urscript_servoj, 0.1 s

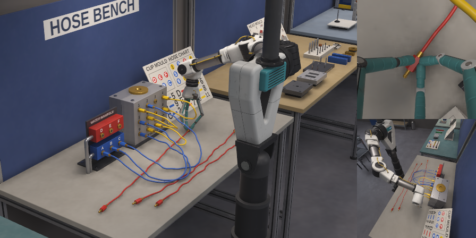R joints 76 48 -103 57 105 -67 -14, 611 -468 17, -5 17 -98, 95 32 1, 7, tips 0 -9 195, 7 8 197, -2 10 196. Torso joints 501. Base. Camera -831 1565 1159, 54 -74 -40, -80 -60 0
servoj([1.3274, 0.8362, -1.7970, 0.9969, 1.8382, -1.1639, -0.2407])
rq_move(245)
set_thumb([0.000, -0.009, 0.195])
set_index([0.007, 0.008, 0.197])
set_middle([-0.002, 0.010, 0.196])
set_torso([0.501])
set_base([0.000, 0.000, 0.0000])

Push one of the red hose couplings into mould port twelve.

servoj([1.3251, 0.8350, -1.7964, 0.9935, 1.8382, -1.1629, -0.2430])
rq_move(183)
set_thumb([0.000, 0.021, 0.181])
set_index([-0.031, -0.018, 0.172])
set_middle([0.030, -0.018, 0.173])
set_base([0.000, 0.000, 0.0002])
